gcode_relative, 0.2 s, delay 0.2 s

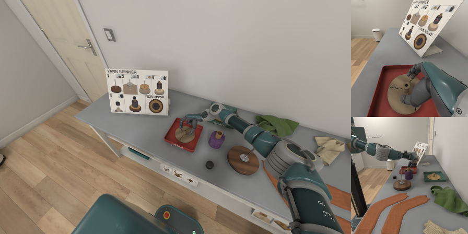R 525 157 50, -49 20 -85, 38 93 0, 54, tips 14 11 125, 24 80 126, 6 81 125, -10 41 62, -21 39 56. Base. Camera 126 33 629, 60 29 -75, 43 -90 0

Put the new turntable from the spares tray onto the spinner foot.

G91 G1 X19.6 Y-15.5 Z29.2 A0.1 B-0.1 C-7.5 S58.5
